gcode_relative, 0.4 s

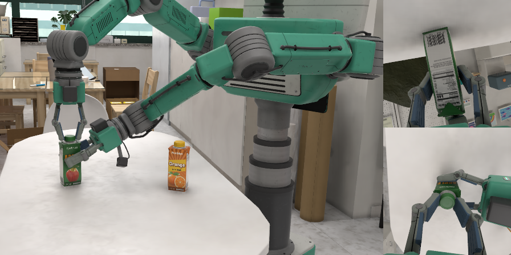R 656 -157 126, 1 0 -100, -88 47 0, 27. L 663 -159 65, 88 -24 -42, 26 97 0, 37. Base. Camera 1262 827 401, -71 -67 -22, -69 72 3

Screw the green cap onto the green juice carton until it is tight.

T1 G91 G1 X0.6 Y0.3 Z-0.3 A-0.3 B-0.1 C-47.4 S0.0
T2 G91 G1 X0.0 Y0.0 Z0.0 A0.0 B0.0 C0.0 S31.3
